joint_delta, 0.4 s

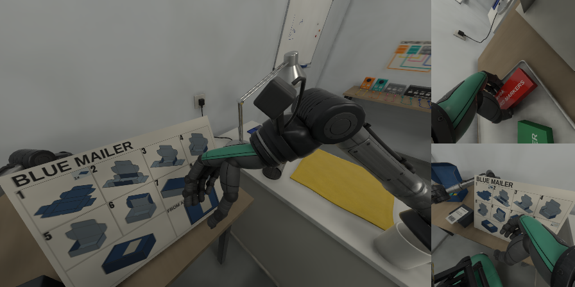R joints 72 47 -40 135 93 -78 53, 341 -3 974, -46 38 -80, 76 64 -12, 40, tips 15 19 124, 21 75 125, 4 74 125, -12 75 122, -28 77 109. L joints 41 56 -21 95 68 -62 -36, 602 348 771, 19 19 -96, -70 72 0, 49, tips 16 -15 124, 20 -80 125, 4 -79 125, -12 -78 122, -27 -78 110. Torso joints 150. Base. Camera 205 -9 1204, 81 -9 -58, -9 -100 2

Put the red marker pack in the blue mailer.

R501500500501500500501501t500500500i500500500m500500500r500500500l500501500 L520530531525531459526485t499476495i500515498m501510498r500507499l500503500 B500500500
